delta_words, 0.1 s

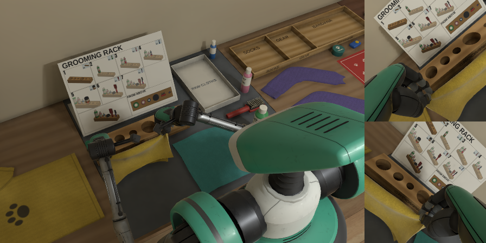R -36 1115 861, -4 100 -2, -59 -1 81, 0, tips 17 50 120, 21 59 127, 2 54 125, -12 49 122, -28 52 109. L -216 1116 761, 4 100 3, 37 1 -93, 0, tips 16 -47 121, 22 -58 125, 3 -55 124, -12 -50 122, -28 -52 109. Base. Camera 1272, 2 77 63, 100 -3 0

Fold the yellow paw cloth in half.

R left 6 up 4 away 10 tipaway 0t505529480i499472487m502488494r500500500l500500500 L left 5 up 3 away 10 tipaway 0t505468479i497524489m502511495r500500500l500500500 B500500500
